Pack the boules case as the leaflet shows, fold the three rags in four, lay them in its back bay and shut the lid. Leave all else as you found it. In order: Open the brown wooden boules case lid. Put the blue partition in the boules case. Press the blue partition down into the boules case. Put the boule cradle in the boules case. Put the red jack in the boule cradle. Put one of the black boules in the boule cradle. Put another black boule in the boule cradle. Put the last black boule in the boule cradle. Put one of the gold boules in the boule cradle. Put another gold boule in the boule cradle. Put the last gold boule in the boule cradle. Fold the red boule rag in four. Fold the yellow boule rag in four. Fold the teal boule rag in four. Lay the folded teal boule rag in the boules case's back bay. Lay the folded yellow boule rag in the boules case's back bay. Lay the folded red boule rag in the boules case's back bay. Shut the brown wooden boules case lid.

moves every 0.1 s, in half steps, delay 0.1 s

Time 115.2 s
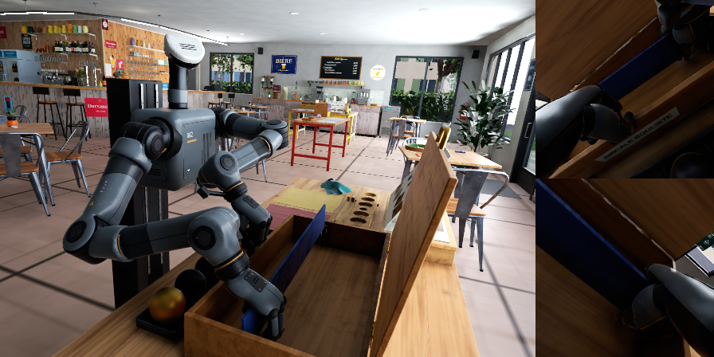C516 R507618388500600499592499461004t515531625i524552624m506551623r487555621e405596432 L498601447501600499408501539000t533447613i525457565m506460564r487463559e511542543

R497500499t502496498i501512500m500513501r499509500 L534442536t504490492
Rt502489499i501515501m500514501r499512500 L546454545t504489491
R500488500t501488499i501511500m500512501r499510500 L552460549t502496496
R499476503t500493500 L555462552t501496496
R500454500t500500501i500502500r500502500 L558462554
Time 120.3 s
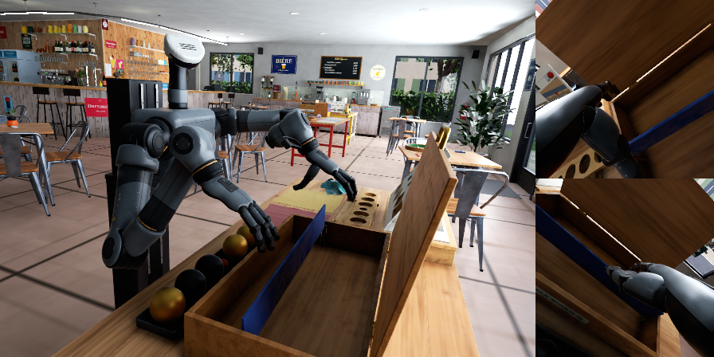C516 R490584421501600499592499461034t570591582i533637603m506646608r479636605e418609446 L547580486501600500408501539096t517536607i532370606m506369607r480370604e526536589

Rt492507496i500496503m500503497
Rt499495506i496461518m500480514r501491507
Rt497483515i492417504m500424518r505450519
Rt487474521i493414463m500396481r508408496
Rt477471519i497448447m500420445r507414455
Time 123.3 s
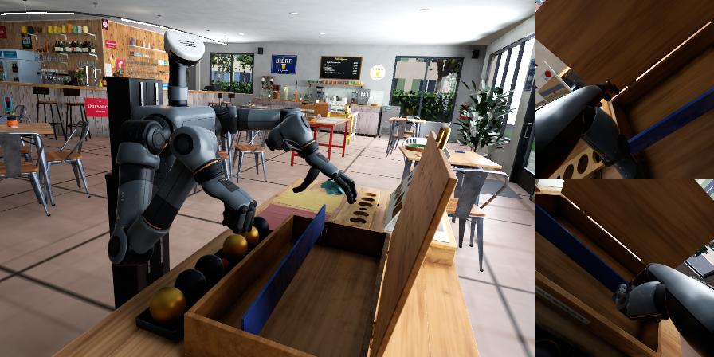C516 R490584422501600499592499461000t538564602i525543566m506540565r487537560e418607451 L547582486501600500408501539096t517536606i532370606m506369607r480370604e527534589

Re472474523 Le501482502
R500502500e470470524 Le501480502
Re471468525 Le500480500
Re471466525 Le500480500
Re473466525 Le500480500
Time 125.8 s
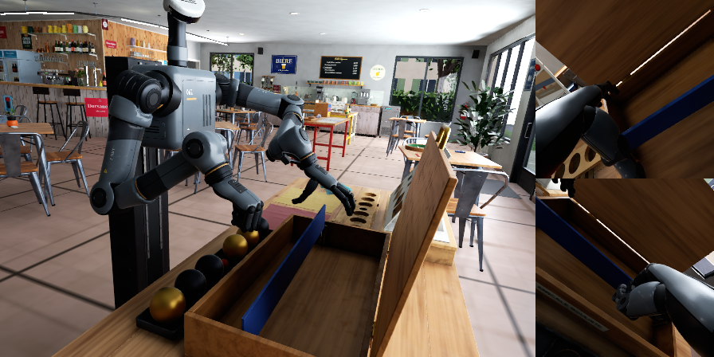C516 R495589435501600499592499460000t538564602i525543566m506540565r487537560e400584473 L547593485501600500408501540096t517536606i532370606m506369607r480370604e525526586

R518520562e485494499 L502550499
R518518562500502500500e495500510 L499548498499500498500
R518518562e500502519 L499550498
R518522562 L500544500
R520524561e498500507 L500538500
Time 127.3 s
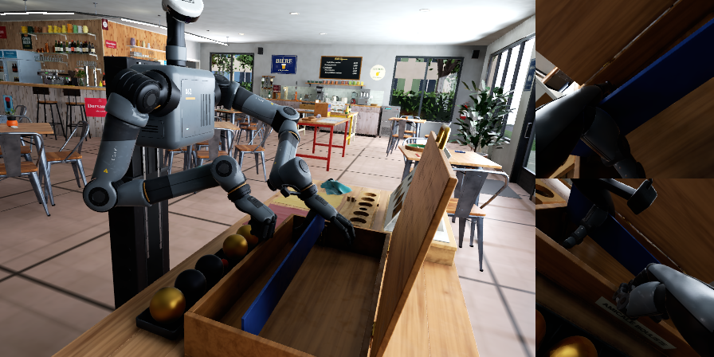C516 R503607463502600498591497459000t538565598i525543566m506540565r487537560e394582476 L549614484502600500409502541096t517537606i532370606m506369607r480370604e522536581

R504528499t498500503 L503512501
hold
Rt498499505
Rt498499506
L504512501t501501499
R504528499t498499507 L508512499
Rt498499506 L512514498
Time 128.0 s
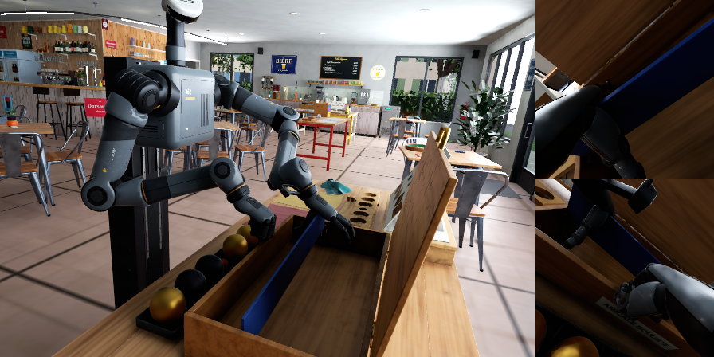C516 R504608464504600498591496459000t537566598i525543566m506540565r487537560e393582476 L549614484502600500409502541096t517537606i532370606m506369607r480370604e522536581

Rt498499507 L514514497498498501500t500501499
R506530498t498498508 L516514496
R503532497 L518516496
R503534497t497497509 L519518495e500496494
R503536497t497496509 L522518496t499501499
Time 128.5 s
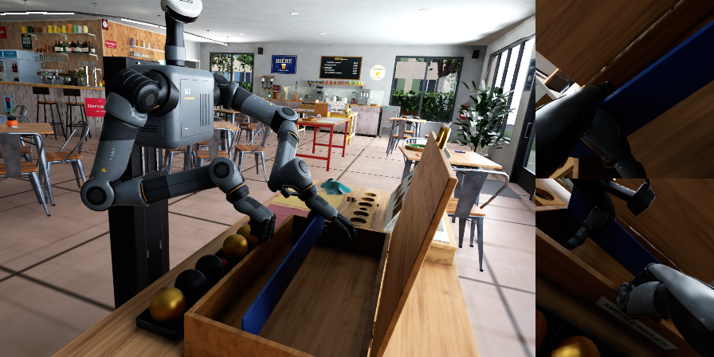C516 R503608464505600498591495459000t537567598i525544566m506540565r487537560e393582476 L549614483504600498409504541096t518537606i532370606m506369607r480370604e521536581

Rt497495510i500499500 L524520496
R503538497 L526522497
R503540497t497493511 L528524496
Rt497493512 L528524496
Rt497492512
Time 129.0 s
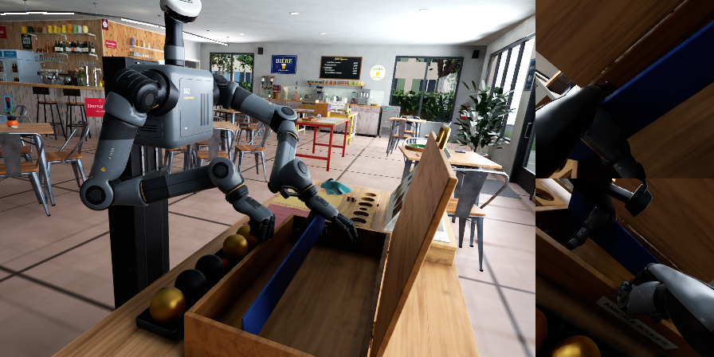C516 R503608464505600498591494459000t537568598i525545566m506540565r487537560e393582476 L550614483506600497410507542096t517537606i532370606m506369607r480370604e521537581

Rt497491512
Rt496491512
Rt496490513
R503540497t496489513 L528526496
Rt496489514 L530526495
L533526497
R501540497t496488514 L535526496
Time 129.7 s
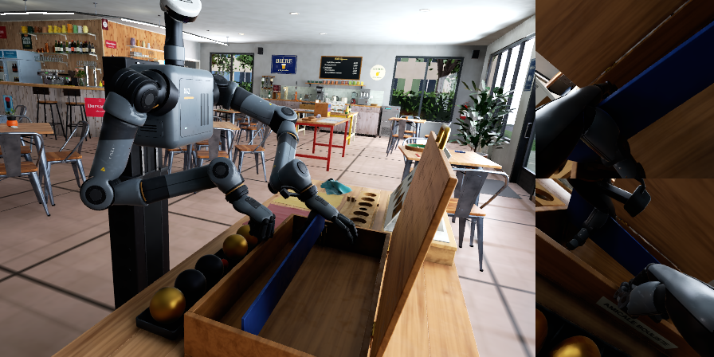C516 R503607464506600498591494459000t537568599i525545566m506540565r487537560e393582477 L550614482507600495410508543096t517537606i532370606m506369607r480370604e521537581

L535526496
L537528495
Rt496487514 L539528496
Rt495486514 L540528498
L540528498
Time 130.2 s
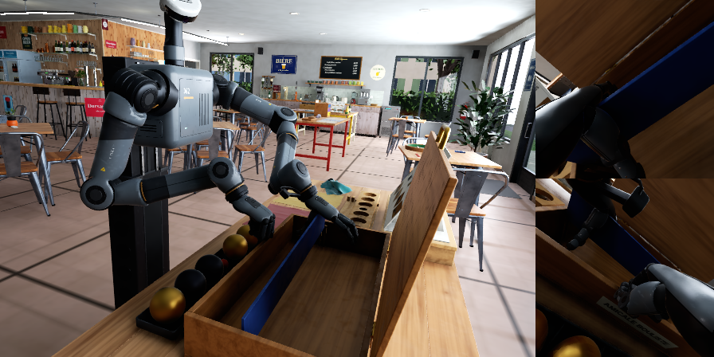C516 R503607464505600498591494459000t537568599i525545566m506540565r487537560e393582477 L551614482509599494410510543096t517537606i532370606m506369607r480370604e521537581

Rt495485514 Lt501501500
Rt495485515
Rt495484515
Rt495483515
R499542496 L539526496t500502498
Rt495482515 L541524496
R499540496
Rt495481516 L544522497t500502498
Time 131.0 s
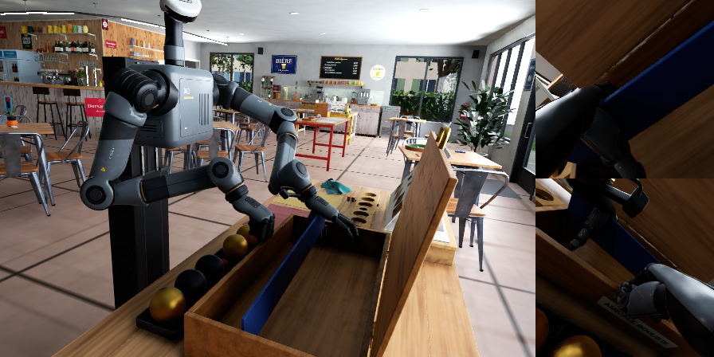C516 R503607464505600498591494459000t537567598i525545566m506540565r487537560e393582477 L551614482509599494411511543096t517537606i532370606m506369607r480370604e521537581

L544520497
Rt495481516 L545518496
L547518494t499501499
R498540494t495480516 L549516493
R514510491501500502500 L514512491501500502500
Rt495480516
R510516492t496483513i500499499
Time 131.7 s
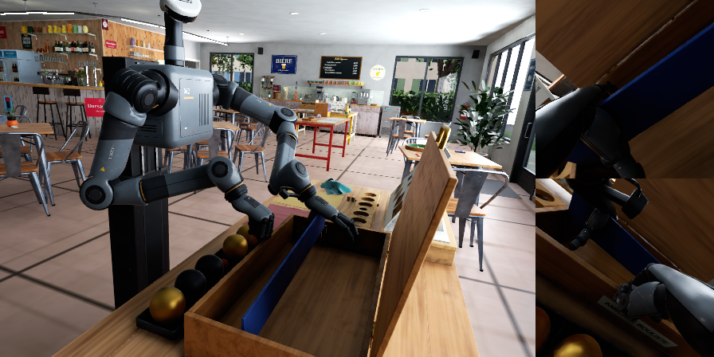C516 R504606464507600499591493459000t535559605i525543566m506540565r487537560e393582477 L551613481514599491412517544096t516537606i532370606m506369608r480370604e521538583

Rt497490509i500499498
Rt497491509i500499499 Lt501501499
Rt498491508 Li500502501m500502501r500502502
R502522495t498489509 L513514495505496509500t500498501i500501501m500501500r501506505
R506520498501500508500t499490508 L511514496505496509500t500492506i500505503m500503501
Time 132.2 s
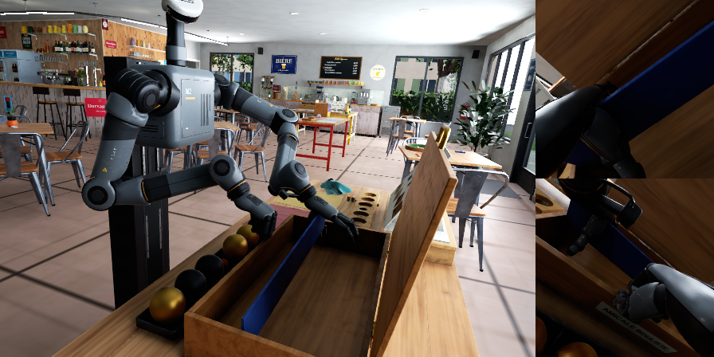C516 R505605464507600498591493459000t533558607i525542565m506540565r487537560e393582477 L551613482511599493411513544096t517537606i532371607m506370608r480371606e521538582

R510516505502500510500t500492507 L508512497506496511500t499485510i500508505m500505502
R516512514500500513500t502493506 L506510498507496512500t499479512i500511506m500506503
R519508523500498513500e534508494 L504508499507494512500t500480511i500510505m500505503
R520504525500498511500t503495504e533506486 L502506499506494511500t500482508i500507503m500504501
R515506524t503497503e524504491 L501504502506494511500t501489505i501503502m500502501
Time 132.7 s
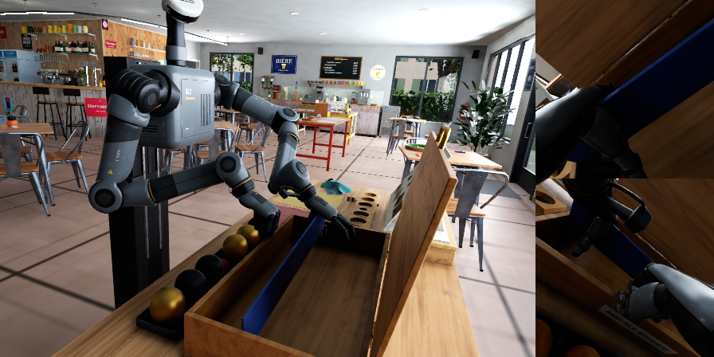C516 R507605468501600499591499459000t533557609i525542565m506540565r487537560e400584476 L550614482507600496410508544096t515518618i530384614m506377611r480375609e521537582

R511510524t505498501e515504501 L501502502506494511500t501489504i501502501
R506518521501500504500t504500500e506502506 L499500504505492509500t501494502i501501500
R504524518t504500500 L499498504505492509500t501493502i501502500
R503532514t503501500 L500498506t500498501i501500500
R503540508t503501501 L498498505503496508500t500496501i501500500
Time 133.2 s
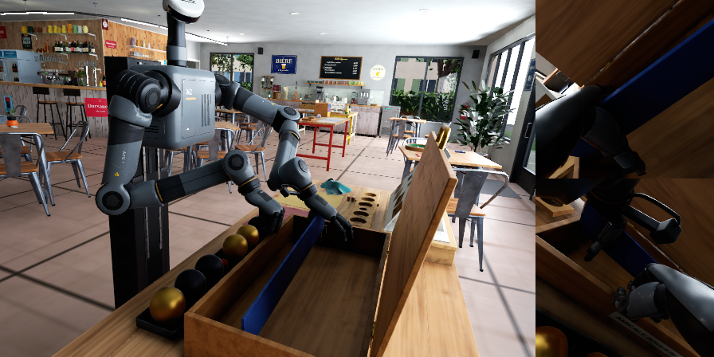C516 R509606473500600499591500459000t537561604i525542564m506540565r487537560e401584477 L548613484502600500409501541096t516507623i530387615m506378612r480375609e522535582

R503546503499498504500t502500502 L499500504503496508500t500499500i501499500
R503548501t501498504 L501502504t500493502i500510506m500510507r500502502
R502548499 L501502502501498504500t501487502i499514508m500513509r501508506
R504548499 Lt501511497i501490497m500496500r500503503
R504548499 Lt501510498i501490497m500496500r501507505
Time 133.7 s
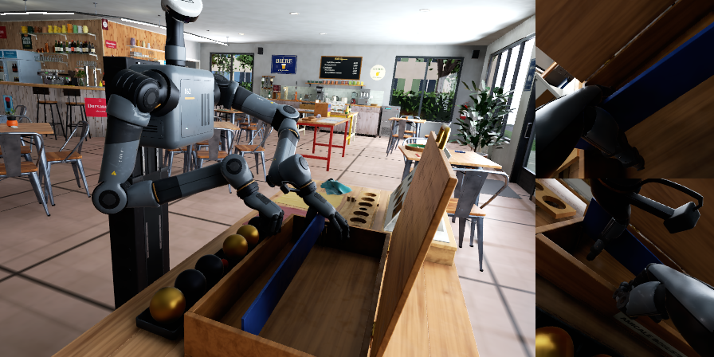C516 R509608473503600500591497460000t538566598i525543564m506540565r487537560e400584476 L546612485498600501408498539089t516497626i529396621m506387619r481380613e522535582

Lt500505498i500496500m500501503r501510506
Rt500495508 Lt500495500i499509506m500510507r501513507
L508506497t500494500i499511506m500512506r501513504
R504548499t499495509 Li499512505m500512504r501512502
Lt500503500i499511502m500511501r501511501
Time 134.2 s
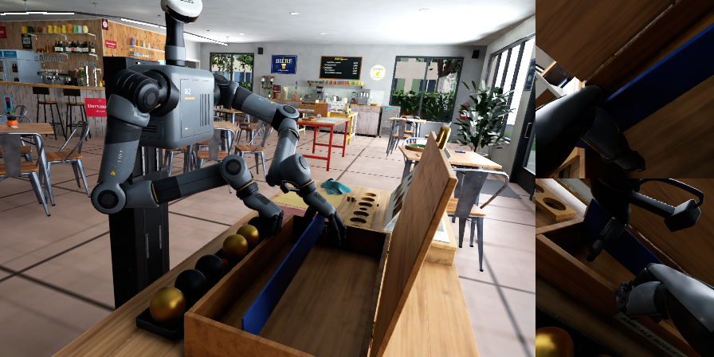C516 R509608473504600500592497460000t538566598i525543564m506540565r487537560e399584476 L546612485498600501408498539093t517503623i529394623m506392623r482396621e522535582

Rt499494509 L509508497i499508501m500510501r501512500
Rt498494510 L513510495t500503500i499510500m500512500r501512500
L515512495t500499500i499512500m500513500r501511500
Rt498494510 Lt500497500i499512500m500512500r501512500
Rt497493510 Lt500492500i499512500m500512500r501512500
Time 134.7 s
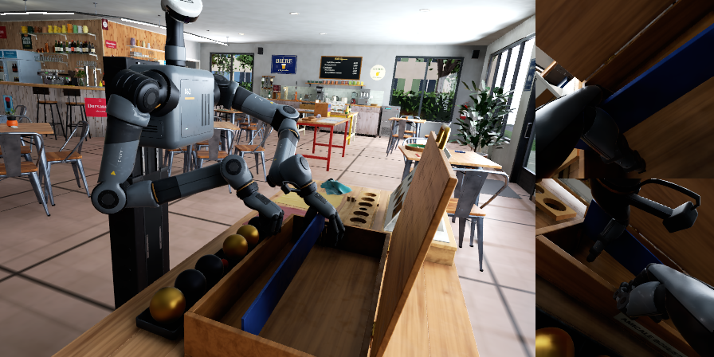C516 R509608474504600500592496460000t538566598i525543564m506540565r487537560e399584476 L547613485498600502408498539077t517505624i527412625m506411624r484414621e522535582

Rt497493511 Lt500488500i499512500m500512500r501512500
Lt500488500i499512500m500512500r501512500
Lt500489500i499512500m500512500r500505500
Rt497493511 Lt500489500i499505500m500505500r500505500
Lt500489500i500504500m500505500
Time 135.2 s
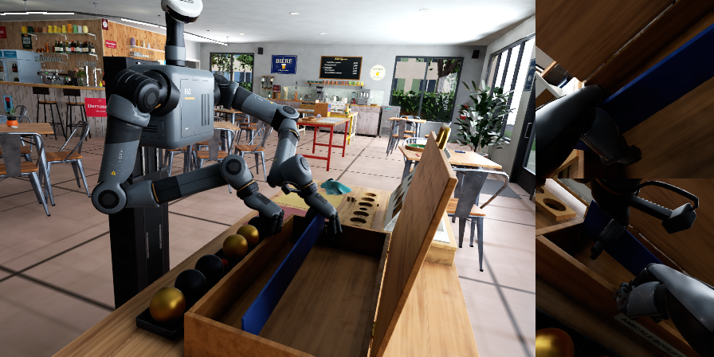C516 R509608474504600500592496460000t537566598i525543564m506540565r487537560e399584477 L547613485498600502408498539042t517489624i526430625m506430625r485430621e522535582

Rt497492512 Lt500488500
Lt500495499i500504499
Rt496492512 Lt500499500i500501500r500501500
Rt496491513 Lt500496500i500505500m500505500r500505500
Lr500505500
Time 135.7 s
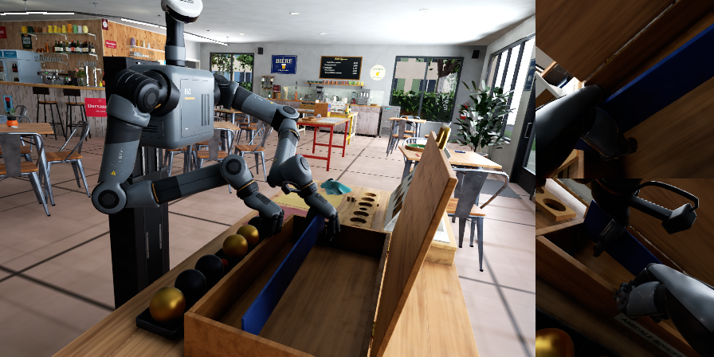C516 R509608474504600500592496460000t537566599i525543564m506540565r487537560e399584477 L547613485498600501408498539028t517478623i525434625m506433625r486433621e522535582

Lt500495500i500505500m500505500r500506500
Rt496490513 Lt500495500i500505500m500505500r501506500
Lt500495500i500505500m500505500r501506500
Rt496490513 Lt500495500i499506500m500505500r501506500
Rt496490514 Lt500495500i499506500m500505500r501506500
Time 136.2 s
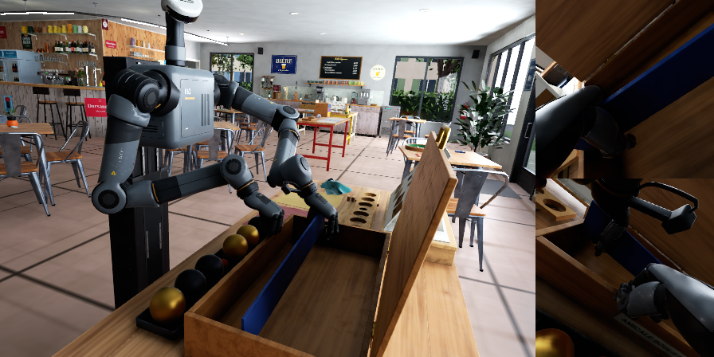C516 R509608474504600500592496460000t537566599i525543564m506540565r487537560e399584477 L547613485498600501408498539012t517470624i524442625m506442625r487443621e522535582

Lt500495500i499506500m500505500
Rt496489514 Lt500495500m500505500
Lt500498499i500503499m500501499r500503499
Lt501486495i499508496m500503498r500504500
Lt503474489i499514493m500506496
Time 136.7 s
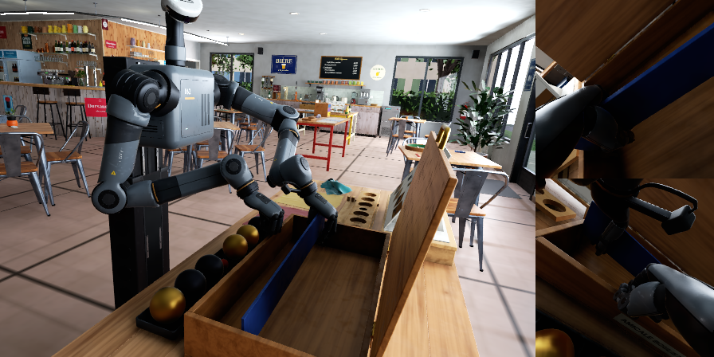C516 R509607474505600500591496460000t537566600i525543564m506540565r487537560e399584477 L547613485498600501408498539000t517465623i524450624m506448624r487449621e522535582

Rt495488514 Lt504467483i499517491m500508495r500502500
hold
Lt505469484i499516492m500505498
L512502493r500501500
R501550497 L514498493i499517491
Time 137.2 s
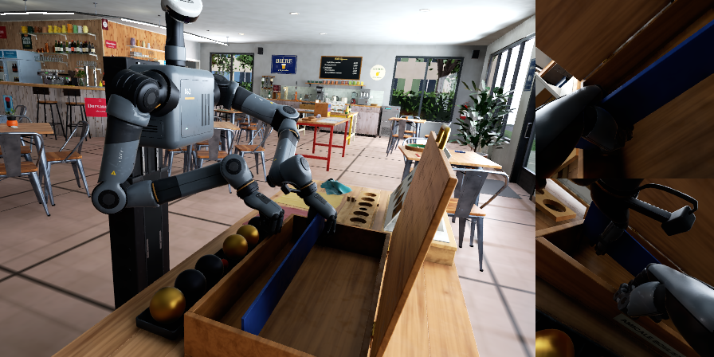C516 R510607474505600500591496460000t537566600i525543564m506540565r487537560e400584477 L547613485497600502408496539000t516461622i524453623m506453621r487452621e522535581

Rt495487514 L514494493t506468484i499518491m500505498e504488499
L514490493
R499548496 L514486491
Rt496487514 L514482491499500498500i498519490
Rt496488513 L512478491r500505497
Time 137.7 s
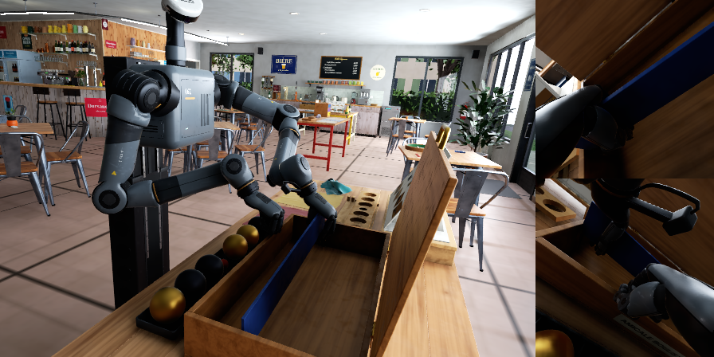C516 R510607474504600500592496460000t536565601i525543564m506540565r487537560e400584477 L547613485497600503408496539000t517461622i524452624m506454622r487452621e522534581

Rt496488513 L512472491
R497546497 L514470491
R497546497 L514466491
R497544497 L514462491
R497544499 L514458491
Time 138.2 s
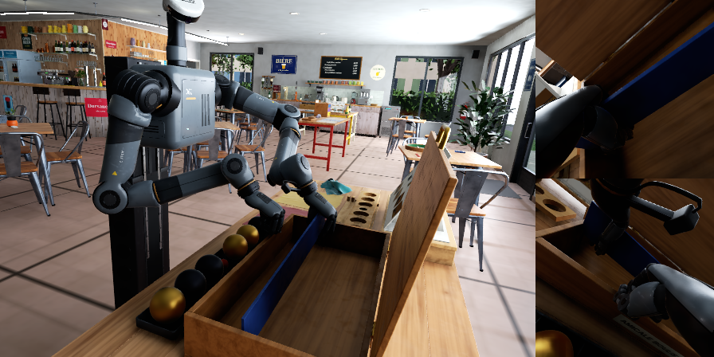C516 R510607474504600500592497460000t537564601i525543564m506540565r487537560e400584477 L546612485496600503408495539000t517461623i524451624m506453622r487452621e522534582

L514456491
Rt497489512
L514458491
R495544498t497490511
hold
R495542498 L514464491
R495540498t497491511 L514470491
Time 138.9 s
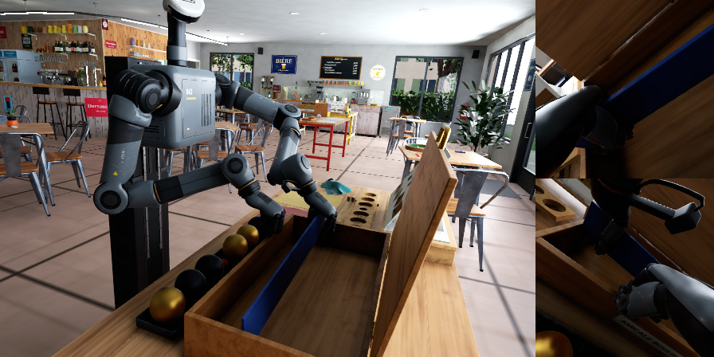C516 R510607474503600500592497460000t536564601i525543564m506540565r487537560e400584477 L546612486496600503408495539000t517461623i524450625m506453623r487451622e522534582

R495536498 L514476491
R495532498 L514484491
R497528497 L514490491
R497522497t498491511 L514498493
R497514497 L514504493
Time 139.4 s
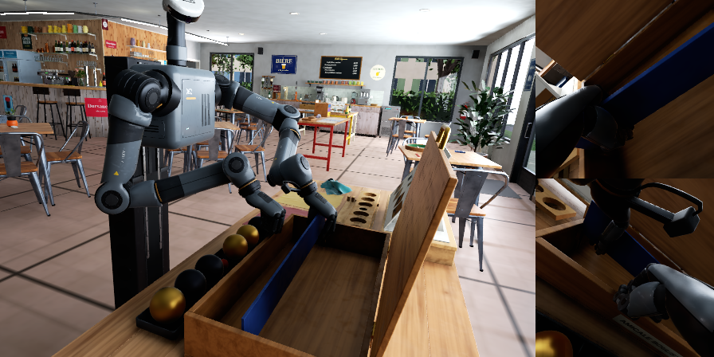C516 R510607474502600500591498460000t537564603i525543565m506540565r487537560e401584477 L547613485497600502408497539000t516462623i524452624m506454622r487453620e522535582

R495504498 L512508493
R495492498498500507500t497490509 L511512494t506466482i499517491r500502499
R497484497t497492506 L509518497i499517491r500502499
R499474496e513502489 L509522497
R502472495t500501499e514500480 L509524497
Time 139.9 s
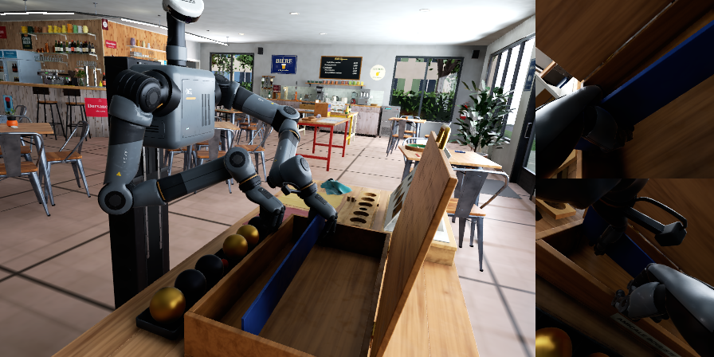C516 R509602474499600499591501459000t535555611i525542565m506540565r487537560e404585476 L547614485498600502408497539000t516462623i523455623m506455621r488456619e522536581

R507478495t501507493e514500484 L509528497t506466483
R509484497e512500493 L509530497
R508492497t501506494e509502497 L508530499
Rt501505495 L508530499
hold
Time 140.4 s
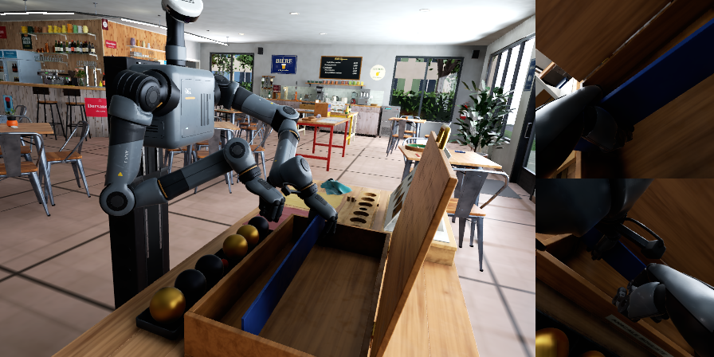C516 R508598474498600498591501459000t536561604i525542564m506540565r487537560e406585474 L547614485498600502408497540000t515463623i523455623m506455621r488457619e522536581

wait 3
R511504494
R512506491
R512508491
hold
hold
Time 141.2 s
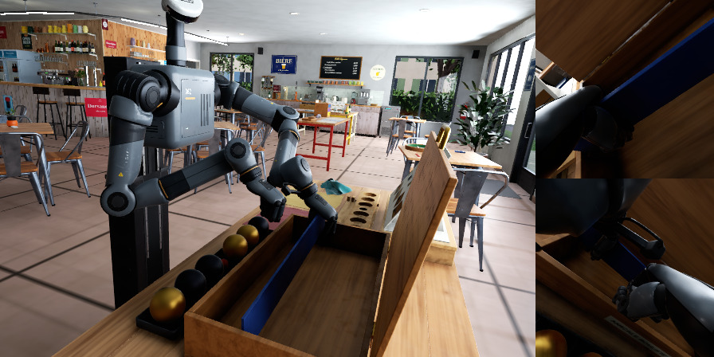C516 R509598473498600498591501459000t537562604i525542564m506540565r487537560e406585473 L547614485498600502408497540000t515463623i523455623m506455621r488457619e522536581

hold
L508534499
L508538499
L508540499
R509506495 L508542497e495512491
hold
L508544499
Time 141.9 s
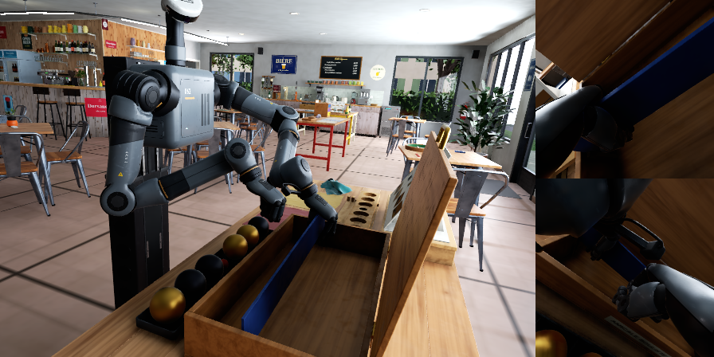C516 R509598473498600498591501459000t537562604i525542564m506540565r487537560e406585473 L547614485498600502408497540000t515463623i523456623m506455621r488457619e522535580

L508544499
hold
hold
hold
hold
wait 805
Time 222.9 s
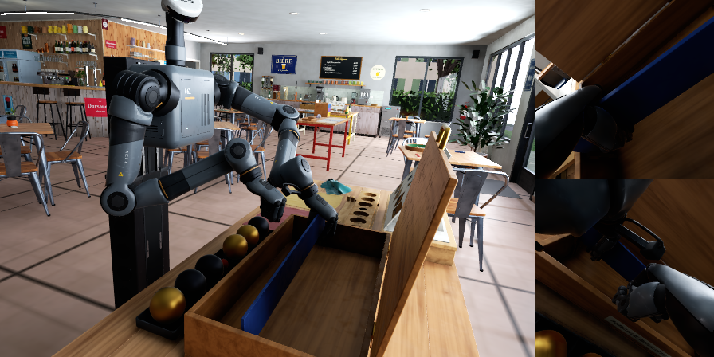C516 R509598473498600498591501459000t537562604i525542564m506540565r487537560e406585473 L547614484497600503409497541000t514463623i523456622m506455621r488457619e522535580

hold
hold
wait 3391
L503544503
L501544504
L498544507
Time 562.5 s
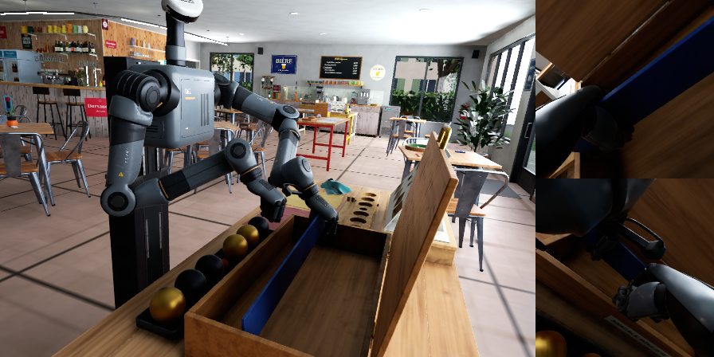C516 R509598473498600498591501459000t537562604i525542564m506540565r487537560e407585473 L547614484497600503409496541000t514463623i523456622m506455621r488457619e522535580

L496544508
L496544508
L495542508
hold
Lt507465482m500505497
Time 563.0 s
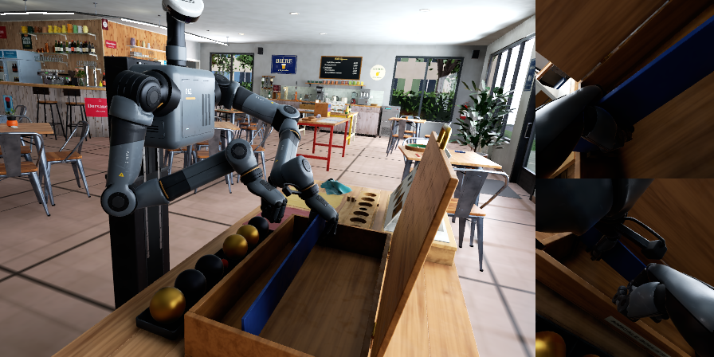C516 R510598473498600499591501459000t537562604i525542564m506540565r487537560e407585473 L547614484496600504409495541000t514462623i523456623m506454622r488457619e522535580

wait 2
L498542507i499516491
L502542506
L506542504
L510542503
L513542502
L515542501
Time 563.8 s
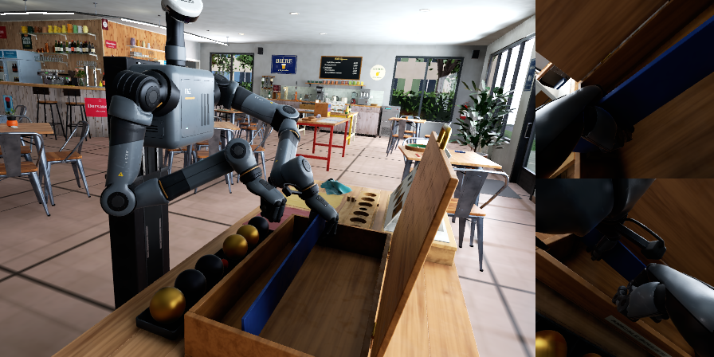C516 R509598473498600498591501459000t537562604i525542564m506540565r487537560e406585474 L548614484497600503409496541000t514463623i523456622m506455621r488457619e522535580

L517542500i499515492
L519542500
hold
Lm500504498
hold
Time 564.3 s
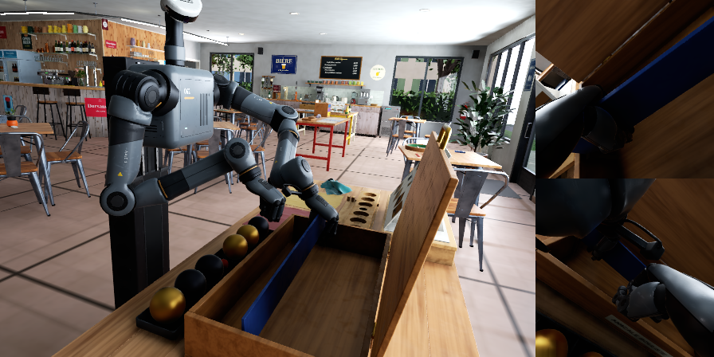C516 R509598473499600498591501459000t537562604i525542564m506540565r487537560e406585474 L548614484499600502409498541000t514464623i523457622m506455621r488457619e522535580

hold
L513542502
L510544505
L506546506
L502548510
L497548514
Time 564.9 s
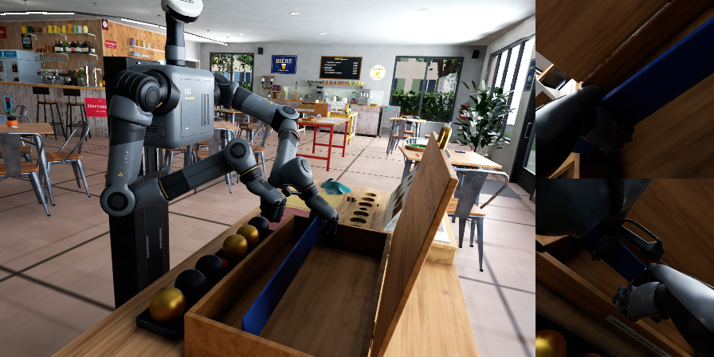C516 R509598473498600498591501459000t537562604i525542564m506540565r487537560e407585473 L548614484498600503409497541000t514464623i523457622m506455621r488457619e522535580

L491548516
L487548517
L485548518
L483548519
L482548519i499517490m500506497
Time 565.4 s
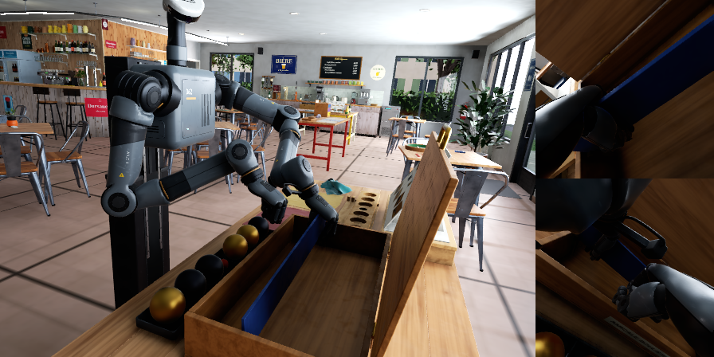C516 R510599472498600499591501459000t537562604i525542564m506540565r487537560e407585473 L547614484496600504409495540000t515461622i523455623m506454622r488457619e522535581

L481548518
hold
hold
hold
L485548518
L489548517
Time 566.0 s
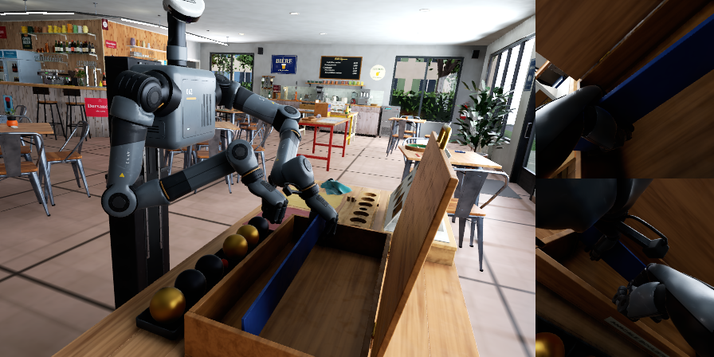C516 R510599472498600499591501459000t537562604i525542564m506540565r487537560e407585473 L547614485495600505409493540000t515461622i523455623m506454622r488457619e522535581

L495548515
L498550511e491524505
L500550511
L502548510i499517491
hold
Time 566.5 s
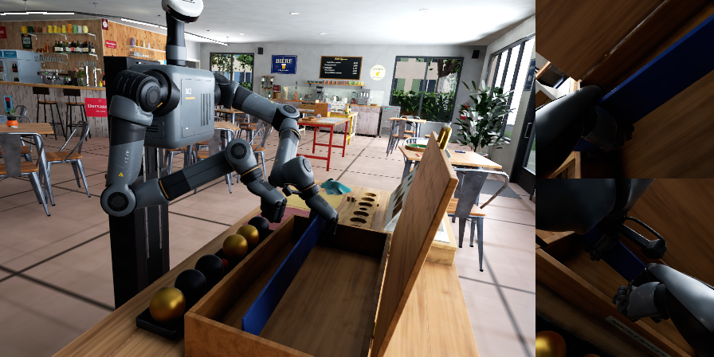C516 R509598473498600499591501459000t537562604i525542564m506540565r487537560e406585474 L547614484496600504409494541000t514461622i523455623m506454622r488457619e522534580

L502548510
Lt507465482
hold
hold
hold
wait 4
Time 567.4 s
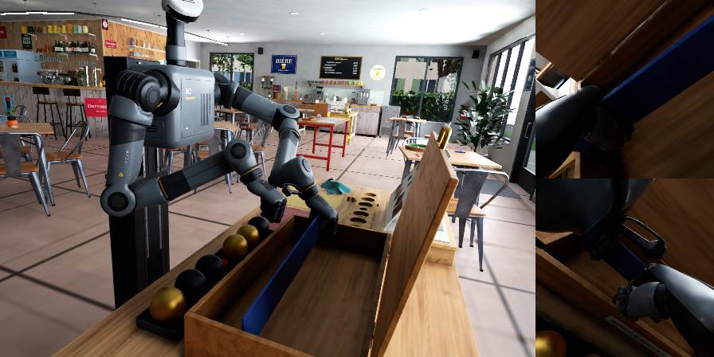C516 R510598473498600499591501459000t537562604i525542564m506540565r487537560e406585473 L547614484496600504409495541000t514462623i523456623m506454622r488457619e522534580

hold
hold
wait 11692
R508514499 L502546510t506472488i499513494m500505498
R510524498 L502542510t502490497i500504498m500502499
R510530498 L503540509t500501500i500500499m500499500r500499500
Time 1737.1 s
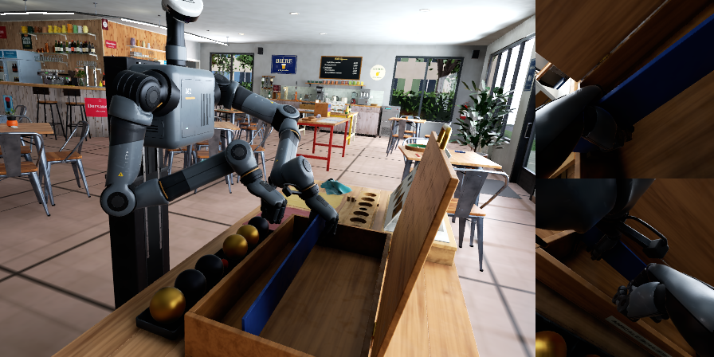C516 R510600473498600499591501459000t537562604i525542564m506540565r487537560e406585474 L547614484497600504409496541000t514463623i523455623m506455623r488457619e522535580

R510532498 L505536509i500497501m500498500r500498500
R508532499 L505534509t500500499i500498500m500497500r500497500
R506528500 L507532508t500500499i500498500m500497500r500497500
R504522499 L507532508t501503499i501491501m500492500r499492501
R504518499 L509532507t502510500i501486501m500487501r499487501
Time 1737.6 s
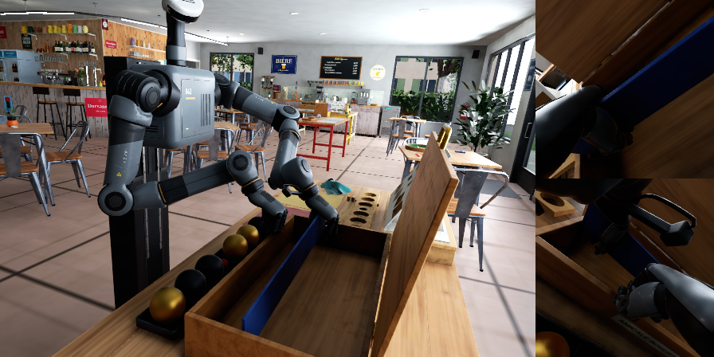C516 R511606473499600499591501459000t537562603i525543564m506540565r487537560e404585474 L548614484499600503409498541001t514468623i524451623m506450622r487452619e522535580

R504520499t500503499 L509530507t503516500i502481501m500483501r498478502
R504524499 L511530507t503522500i502479501m500481502r498476502
R504526499 L512530504t503520499i502483501m500484501
R504530499t500502500 L512530504t502515499m500489501r499491500
Lr500496500
